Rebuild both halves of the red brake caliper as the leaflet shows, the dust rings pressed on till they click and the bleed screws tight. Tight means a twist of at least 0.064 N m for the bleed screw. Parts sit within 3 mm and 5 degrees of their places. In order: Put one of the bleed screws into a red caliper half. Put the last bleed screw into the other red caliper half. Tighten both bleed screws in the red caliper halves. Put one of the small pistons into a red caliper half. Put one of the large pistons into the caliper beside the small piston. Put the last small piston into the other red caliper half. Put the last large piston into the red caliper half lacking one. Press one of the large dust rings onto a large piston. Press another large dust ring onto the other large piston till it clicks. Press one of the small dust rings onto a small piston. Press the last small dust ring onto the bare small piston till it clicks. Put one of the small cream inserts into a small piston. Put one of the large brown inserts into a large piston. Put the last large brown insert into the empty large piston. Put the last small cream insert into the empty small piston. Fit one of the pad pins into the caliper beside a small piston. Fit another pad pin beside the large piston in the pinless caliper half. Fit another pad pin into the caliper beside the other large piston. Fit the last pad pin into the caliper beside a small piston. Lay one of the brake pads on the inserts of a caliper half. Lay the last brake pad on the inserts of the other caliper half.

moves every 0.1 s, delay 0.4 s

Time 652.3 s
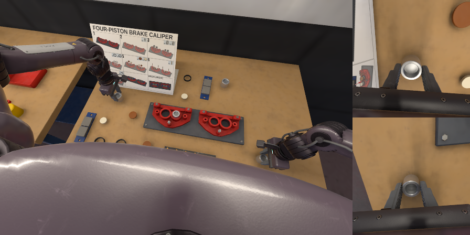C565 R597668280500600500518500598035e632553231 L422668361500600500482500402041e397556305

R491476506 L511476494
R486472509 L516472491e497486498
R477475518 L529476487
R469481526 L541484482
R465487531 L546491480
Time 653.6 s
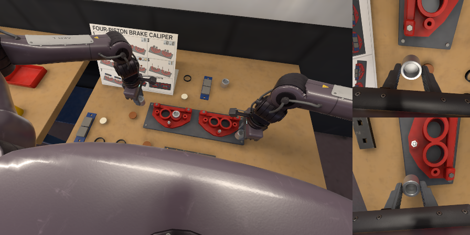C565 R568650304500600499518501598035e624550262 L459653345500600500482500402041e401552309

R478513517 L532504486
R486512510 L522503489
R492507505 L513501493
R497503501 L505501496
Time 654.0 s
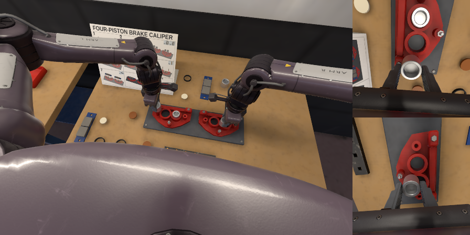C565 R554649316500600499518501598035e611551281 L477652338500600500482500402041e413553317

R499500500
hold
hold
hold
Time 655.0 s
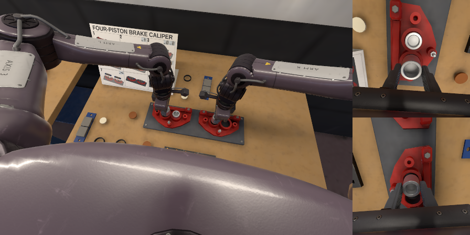C565 R547654322500600500518500598035e604554287 L488654333500600500482500402041e422555320

hold
R499501499 L499501499
R499504499 L499504499
R499506499 L499506499
R499507499 L499506499
R500509499 L499508498
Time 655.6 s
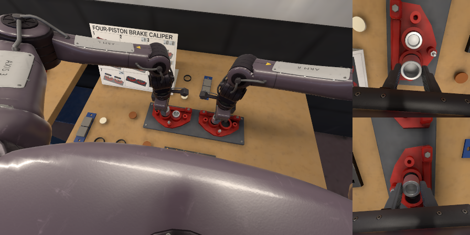C565 R547654322500600500518500598035e604554287 L488654333500600500482500402041e421555320

R500510498 L500510498
R500510498 L500510499
R500508499 L500508499
R499505499 L500505499
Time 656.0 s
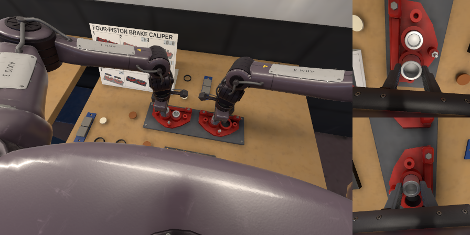C565 R547657322500600500518501598035e603556287 L487657333500600500482500402041e422556320

R499502499 L500503499
R500501499
hold
hold
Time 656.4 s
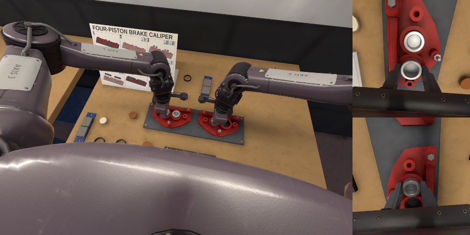C565 R547661322500600500518500598035e602558287 L487661333500600500482500402041e422559320

R500501499500500500515 L500501499500500500515
hold
hold
hold
hold
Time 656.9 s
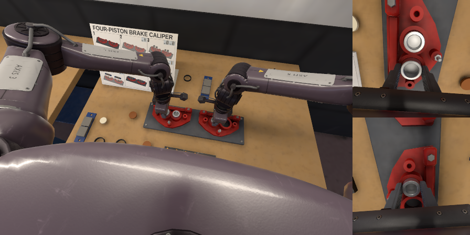C565 R547662323500600500518500598035e602558288 L487662334500600500482500402041e423559320

hold
R501495498 L500495498
R501487498 L499488498
R507481499501501500516 L498481494500502500516
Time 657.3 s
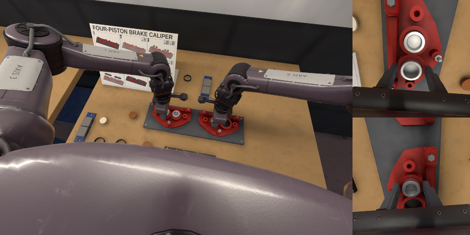C565 R547662322500600499518501598050e602558288 L487662333500600500482500402056e423560320

R518478498500502500500e513486491 L495477487500504500500
R533482497500503500500e520485484 L491479476500508500500
R545490497500504500500 L486487463500512500500e484491494
R551496496500505500500 L483495456500515500500
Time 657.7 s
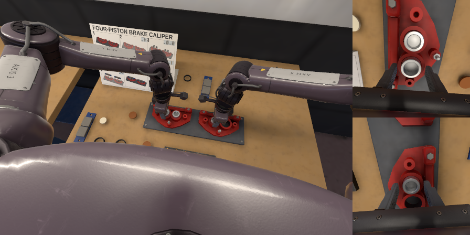C565 R547660322500600500518500598050e603557287 L487660333500600500482500402056e422558319

R553498497500506500500 L482500454500516500500
R553501497500506500500 L483503457500514500500
R553501497500505500500 L486504465500512500500
R552500497500505500500 L489503474500509501500
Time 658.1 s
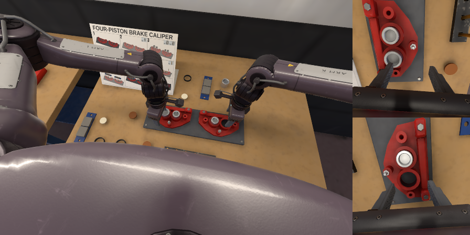C565 R563653322500600500524500597066e612552280 L482652321500600500468500405072e416554318

R552500498500506499500 L493502483500506501500
R553500497500506499500e509496482 L496501490
R552500497500505500500e507496485 Le500498501
R552499497500505500500e505497487
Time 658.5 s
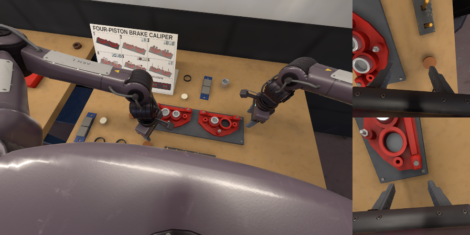C565 R586653321499600500531500595066e622551267 L476653305500600500449501414072e409555314

R552499497500506500500
R552500497500506499500
R551500497500505499500
R551499497500505500500
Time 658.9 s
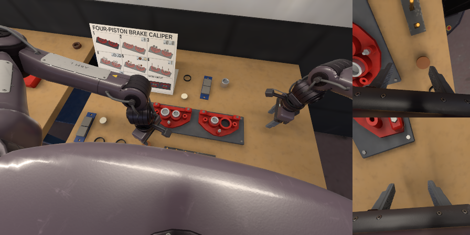C565 R610653320499600500539500592066e626549257 L474654301500600500446500416072e408556314

R551499497501506500500
R547499497500505499500
R539499498500504499500
R528499499500503499500
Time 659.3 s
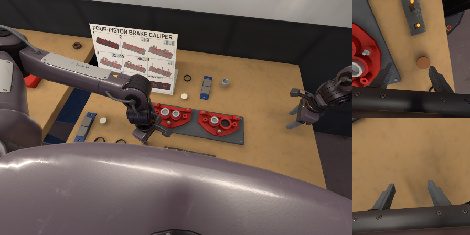C565 R633654319499600500547501588066e628549254 L474654301500600500446500416072e408555314

R518499498500502499500
R509498498
hold
hold
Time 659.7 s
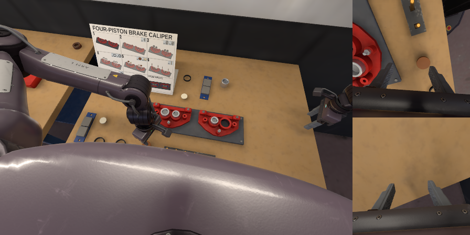C565 R651654319499600500553500585066e626551256 L474654301500600500446500416072e408555314

hold
hold
hold
L498500499
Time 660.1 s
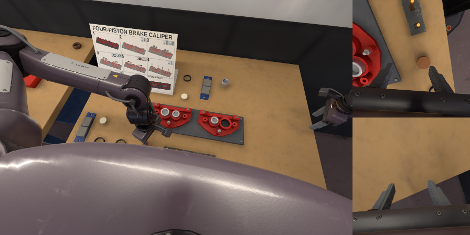C565 R656654318500600500554500584066e626552258 L474654301500600500446500416072e408555314

R497499500
L498500499
hold
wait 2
B501503504
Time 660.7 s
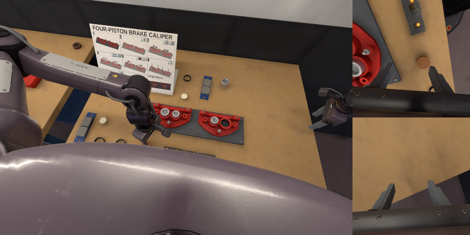C565 R656654318500600500554500584066e626552258 L474654301500600500446500416072e407555314

B503511516
B507522532
R494496501 B511533547
B513541558
B514546565
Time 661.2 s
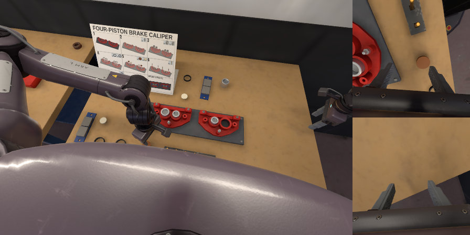C565 R656654319500600500554500584066e625552258 L474654301499600500446500416072e407555314

B514548567
B513546564
B511540558
B509532547
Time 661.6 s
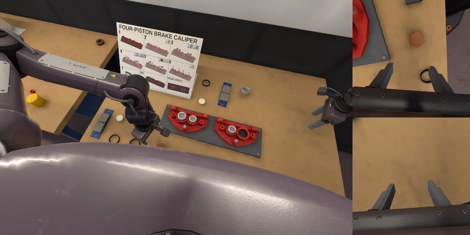C564 R654654319500600500554500584066e624551258 L472654302499600500446500416072e405555313

B507522533
L502499499500500500500 B504510516
hold
hold
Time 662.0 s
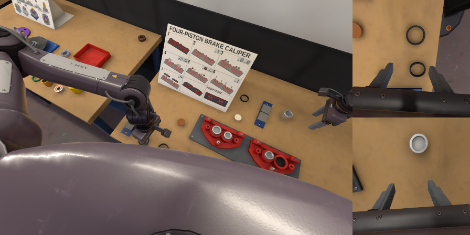C565 R656653318500600500554500584066e624551259 L474654300500600500446500416072e405555311

hold
hold
hold
hold
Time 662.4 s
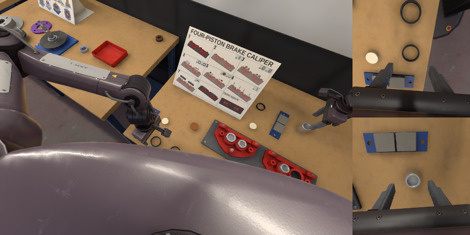C565 R657653318501600499554500584066e628552257 L475654301500600500446500416072e409555313

hold
hold
hold
R500506498
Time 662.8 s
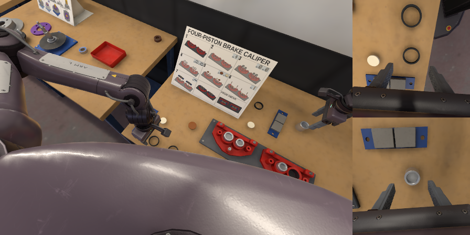C564 R656654318500600500554500584066e625552258 L473654301500600500446500416072e406555314

R500514499
R500521499
R501525499
R501522498
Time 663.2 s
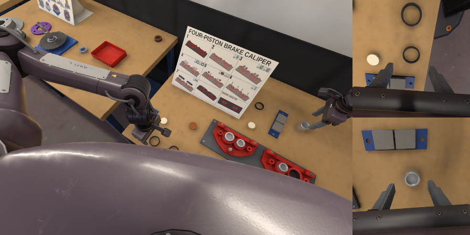C565 R656654318500600500554500584066e626552258 L474654301500600500446500416072e407555313

R501515498501501500466
R500508498
R499503498
hold
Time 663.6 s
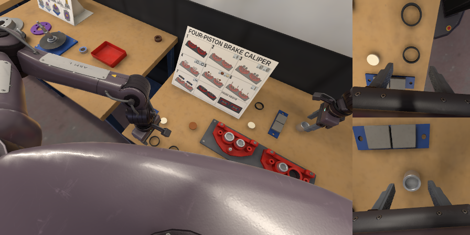C565 R657663318500600500554500584066e624557261 L474654301500600500446500416072e407555313

hold
hold
hold
hold
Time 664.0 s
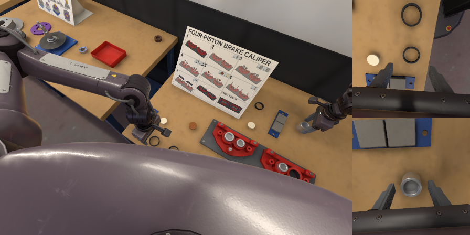C565 R657668318500600500555500584066e623560262 L474654301500600500446500416072e407555313

hold
R497492496 L499506499
R495485493 L499514499
R493476489 L500523498
R490472484 L500529498
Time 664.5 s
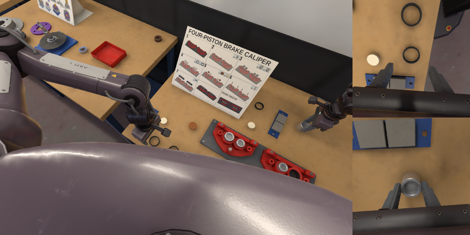C565 R657668318500600500555500584041e623560262 L474654301500600500446500416072e407555313

R484475475 L500530498
R478482466 L500528498
R475489460 L500521498
R474493458 L499514499500500500470
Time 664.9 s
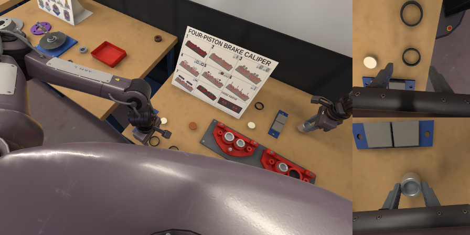C565 R656664316500600500555500584041e626556256 L474658301500600500446500416072e408559313

R474495458 L499508500
R474495459 L499504499
R474495459
R474496459
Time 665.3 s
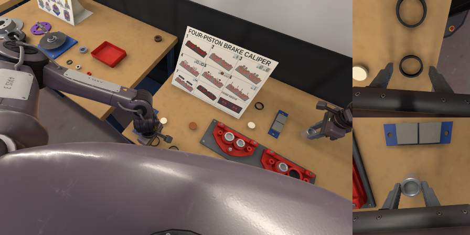C565 R648655302500600501555499584041e631551238 L474672301500600500446500416072e410566313

R474497459e491500462
R475499459e490502464 Le502497502
R478501465e490501470
R482503473e491500479
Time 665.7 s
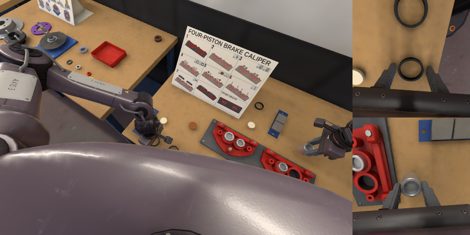C565 R637653285500600501555499584041e631550218 L474674301500600500446500416054e411567314

R488503480
R492501489
R496501494
R498500498
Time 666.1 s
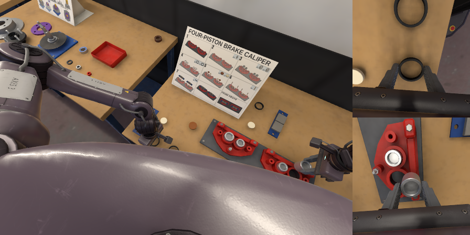C564 R627653268500600501555499584041e627550202 L475674301500600500446500416051e412566314

hold
hold
hold
R499501499
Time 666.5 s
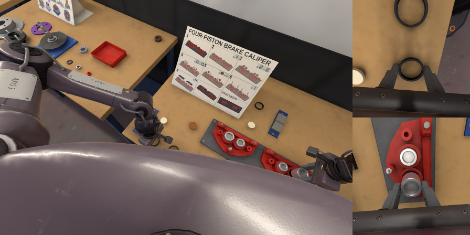C564 R623654263500600500555500584041e624549197 L475674301500600500446500416051e412566314

R499503499499499500500
R499505499
R499507500
R499509499501500499500
R499510499
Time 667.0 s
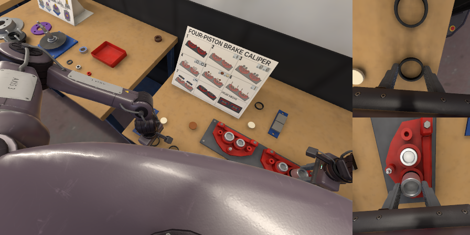C564 R623654262500600500555500584041e625549197 L475674301500600500446500416051e412566314

R499509499
R499508499
R499505499
R499502499
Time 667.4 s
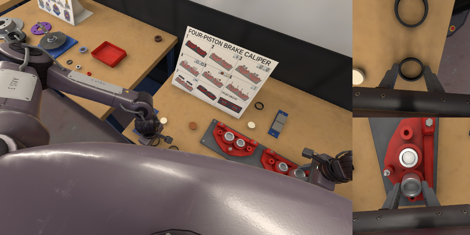C564 R623659262500600500554500584041e626549199 L475674301500600500446500416051e412566314

hold
hold
R498501499500500500515
hold
